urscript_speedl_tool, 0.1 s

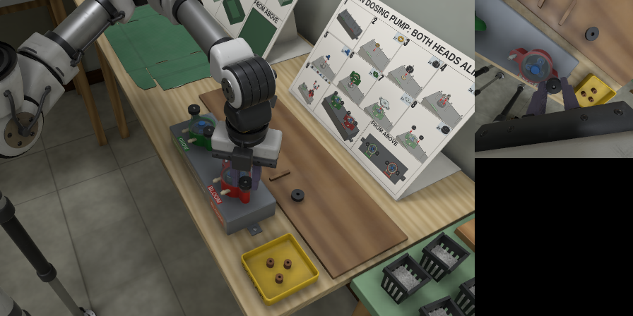R 17 596 495, 0 100 0, 97 0 -23, 25. Base. Camera 706, 0 73 68, 100 0 0

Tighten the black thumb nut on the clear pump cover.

speedl(in_tool([-0.006, 0.004, 0.001, 0.01, 0.01, 2.07]), a=5)
rq_move(215)
set_base([0.000, 0.000, 0.00])
